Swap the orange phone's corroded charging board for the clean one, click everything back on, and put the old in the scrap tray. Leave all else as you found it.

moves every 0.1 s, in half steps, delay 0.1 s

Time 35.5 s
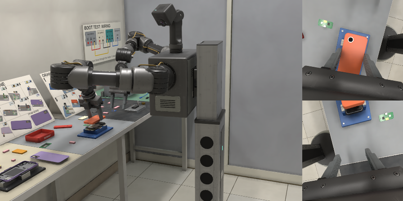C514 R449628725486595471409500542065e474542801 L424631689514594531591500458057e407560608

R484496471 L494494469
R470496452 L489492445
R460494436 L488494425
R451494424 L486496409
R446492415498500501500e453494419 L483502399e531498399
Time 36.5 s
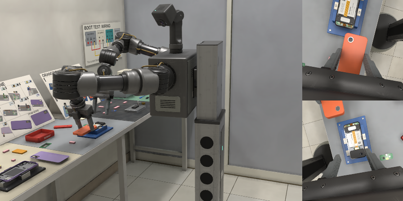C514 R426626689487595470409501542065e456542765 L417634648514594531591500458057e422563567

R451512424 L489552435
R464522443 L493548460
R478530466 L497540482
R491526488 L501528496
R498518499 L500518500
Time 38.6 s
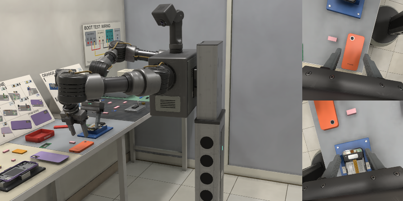C514 R418638676486594469409500542061e450552751 L413632636513595529591500458044e427561560

L492486494498502501468e501486502
hold
hold
L501500502
hold
hold
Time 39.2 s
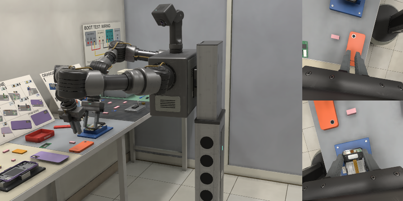C514 R418638676486594469409500542051e450552751 L412631635513595528591500458012e427559560

hold
R500498500
R500496500
R500492500
R500488500
R502486501
R502482501
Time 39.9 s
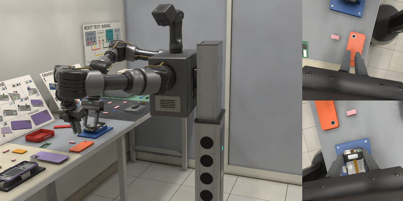C514 R418636676486594469409500542051e451551752 L412631635513595528591500458012e427559560

R500478500
R500478500
R500480500
R500484500
hold
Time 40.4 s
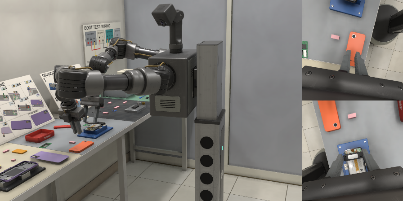C514 R418631676486594469409500542051e452547752 L412631635513595528591500458012e427559560

hold
hold
R509498512
R520496528 L501500502
R532494549 L502498514496500501500e490486515
R541492566 L506496529493500504500e480472534
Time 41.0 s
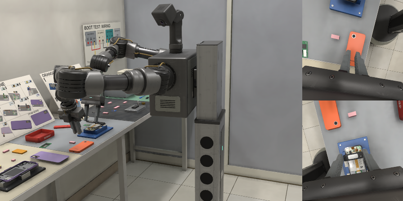C514 R420630679486594469409500542051e453546758 L412631635513595528591500458012e426558561

R549492580 L509494549489500505500e468468556
R555492587501500498500 L512492567485500506500e455466580
R558494590 L514490583482500509500e450448615
R558496590 L515490593480500510500e454438635
R558496590 L515492595478500510500e465430648
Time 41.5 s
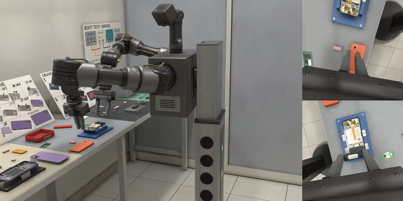C514 R434629701486594469409500542051e461544781 L414629651508598516591500458012e415546585

R557496588 L515494595478500510500e476444658
R552496579502500499500 L516498591478500512500e488458655
R545498569 L514504583480500512500e503460648
R533500551 L510516559484500509500e509474618
R522500535 L506524536487500506500e505494581
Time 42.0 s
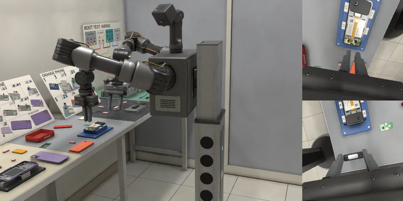C514 R447628721486594470409500542051e473543799 L418629675498600496591500458012e413535624

R510500516 L502524514
L499518502
R499498498
hold
hold
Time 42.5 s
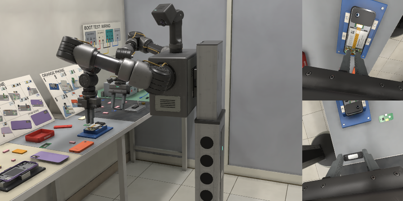C514 R449628724486594470409500542051e475542801 L418633678497600492591499458012e413537629

hold
R500500500 L502512499501500502500
R499500498 L501524498
L502526499
L502518499
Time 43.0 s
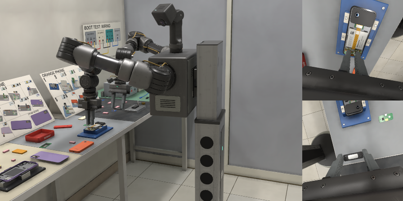C514 R449628724486594470409500542051e475542801 L418636678496600492591500458012e412539630

L500512500
L500508500
hold
hold
L500500500500500500488
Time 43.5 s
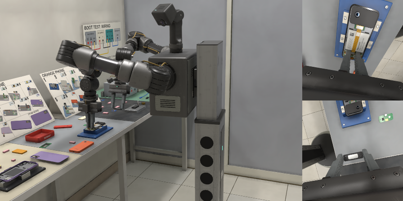C514 R449628724486594470409500542051e475542801 L418639678496600492591500458012e412541630

hold
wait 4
L502498499
L502496499
L502492499
L500490500
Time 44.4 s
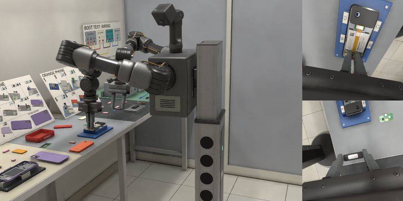C514 R449628724486594470409500542051e475542801 L419638678496600492591500458008e412540630

L500490500
L500486500
L500482500
L500478500
L500478500
